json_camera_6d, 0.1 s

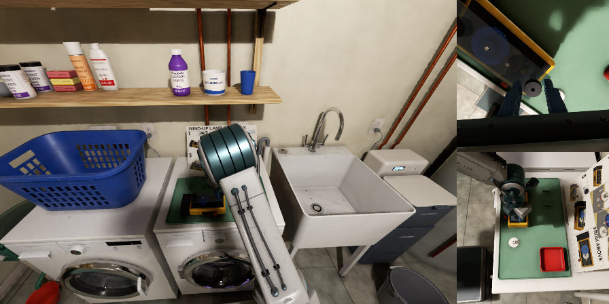R -35 199 802, 0 82 57, 66 -42 62, 33. Base. Camera 717, 0 -82 -57
{"arm": {"position": [-0.035, 0.199, 0.802], "rotation": [-0.749, -0.381, 0.542, 0.663, -0.425, 0.617], "gripper": 0.033}, "base": [0.000, 0.000, 0.000]}

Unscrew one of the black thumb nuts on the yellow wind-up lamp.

{"arm": {"position": [-0.035, 0.199, 0.803], "rotation": [-0.716, -0.400, 0.572, 0.698, -0.407, 0.589], "gripper": 0.033}, "base": [0.000, 0.000, 0.000]}
